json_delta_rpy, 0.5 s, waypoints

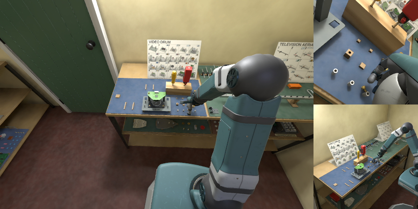R 517 65 36, -22 2 -98, 98 5 -22, 31, tips 16 14 112, 16 77 108, 7 43 74. Base. Head 10 53. Camera 13 186 729, 59 11 -80, 18 -98 0

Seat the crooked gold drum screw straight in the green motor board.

{"arm": {"position": {"x": 10.6, "y": -6.7, "z": -5.1}, "rotation": {"roll": 4.4, "pitch": -5.9, "yaw": -8.3}, "grip": 0.09, "thumb": {"thumb_x": 1.0, "thumb_y": 15.6, "thumb_z": -5.6}, "index": {"index_x": 2.1, "index_y": -14.4, "index_z": -0.2}, "middle": {"middle_x": 0.0, "middle_y": 0.2, "middle_z": -0.5}}, "head": {"pan": -0.2, "tilt": 0.0}}
